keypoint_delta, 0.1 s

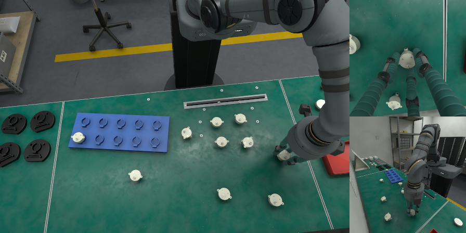R 327 700 175, 0 100 -1, 80 0 60, 33. Base. Camera 1528, -4 91 41, 100 4 0

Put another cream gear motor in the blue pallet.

R501494499504499504495499497
